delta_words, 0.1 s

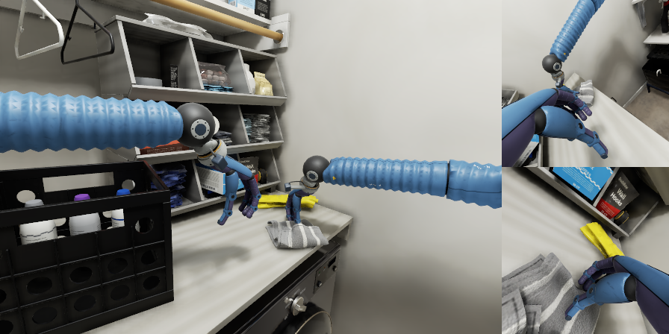R 183 413 841, 3 99 -11, -25 11 96, 46, tips 15 11 144, 23 73 142, 6 71 142, -11 72 137. L -26 259 555, 0 100 0, -78 0 -63, 58, tips 15 -5 144, 23 -78 142, 6 -78 142, -10 -79 138. Camera 432, 1 24 97, 100 -5 0

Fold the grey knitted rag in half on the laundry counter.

R down 1 near 3 tipaway 0 close 9t500505500i500496500m500495500r500495500 L away 1 close 1t500499500i500500500m500500500r500500500
